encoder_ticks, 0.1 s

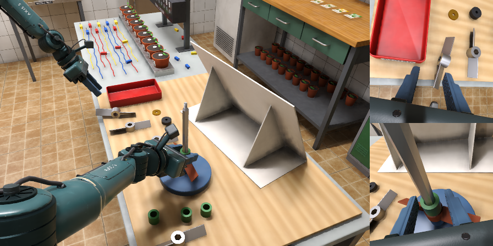R joints 82 -7 -123 66 7 -22 -77, 565 194 102, 59 64 -50, 74 -68 0, 44. L joints 26 117 -82 118 -27 2 -47, 277 519 105, 54 -5 -84, 15 -98 15, 39. Torso joints 506. Camera 525 -356 656, 5 77 -63, 100 -6 0
2975,1973,652,2796,2123,1795,1167,44,2347,3374,1115,3386,1738,2066,1509,39,506

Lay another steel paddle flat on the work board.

2975,1973,652,2796,2123,1796,1167,44,2369,3358,1108,3319,1754,2200,1514,37,506
